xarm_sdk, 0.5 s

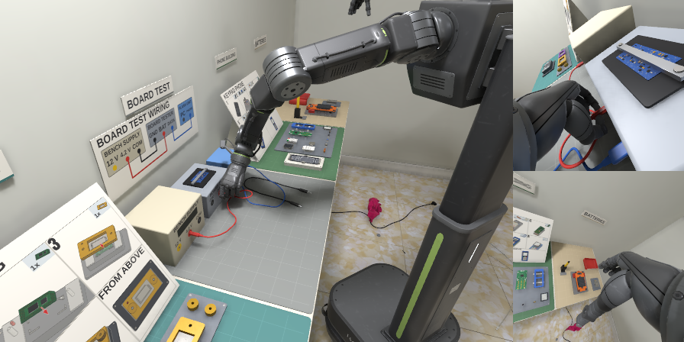R 559 -98 519, 0 0 -100, 100 0 0, 81, tips 13 -10 103, 18 89 104, 3 89 105, -11 90 102, -24 88 86. L 298 615 31, 13 13 -98, 70 -71 0, 0, tips 13 -29 90, 16 -47 92, 5 -38 53, -8 -36 47, -18 -35 43. Base. Camera -430 884 596, 76 -39 -52, -47 -88 -1
right.set_servo_cartesian([559.2, -97.7, 518.8, -179.9, 0.1, 89.9])
right.set_gripper_position(850)
right.move_thumb(12.6, -10.3, 103.3)
right.move_index(17.7, 89.0, 104.3)
right.move_middle(3.3, 89.5, 105.3)
right.move_ring(-10.5, 89.9, 102.2)
right.move_little(-23.7, 87.8, 85.8)
left.set_servo_cartesian([298.5, 615.1, 31.1, 179.9, -10.5, 44.5])
left.set_gripper_position(3)
left.move_thumb(13.1, -29.2, 90.1)
left.move_index(15.7, -46.7, 92.0)
left.move_middle(5.2, -37.5, 53.2)
left.move_ring(-8.2, -35.6, 46.8)
left.move_little(-18.3, -35.0, 42.9)
base.move(0.0, 0.0, 0.0)

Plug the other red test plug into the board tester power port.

right.set_servo_cartesian([560.5, -97.0, 518.2, -179.9, 0.1, 89.9])
left.set_servo_cartesian([303.8, 619.2, 30.6, 179.9, -10.4, 44.4])
left.set_gripper_position(0)
left.move_thumb(17.2, -40.2, 85.1)
left.move_index(17.9, -34.5, 84.7)
left.move_middle(5.2, -37.6, 53.5)
left.move_ring(-8.3, -35.3, 47.0)
left.move_little(-17.8, -34.2, 43.5)
base.move(0.0, 0.1, 0.0)
